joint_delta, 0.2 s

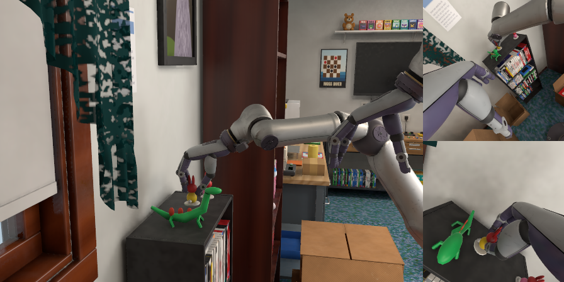R joints -7 24 73 -44 38 32, 665 -336 77, 25 -4 -97, 95 -17 25, 15, tips 17 34 137, 24 67 138, 6 62 138, -13 60 134. L joints -67 13 74 -30 81 35, 319 -34 214, 0 0 -100, -88 48 0, 106, tips 17 12 136, 28 -115 137, 6 -116 138, -18 -116 134. Camera 663 749 404, -5 -98 -18, -100 5 0

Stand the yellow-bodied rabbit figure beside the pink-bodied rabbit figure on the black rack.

R534477515535483451485t500506499i500497499m500498499r500500499
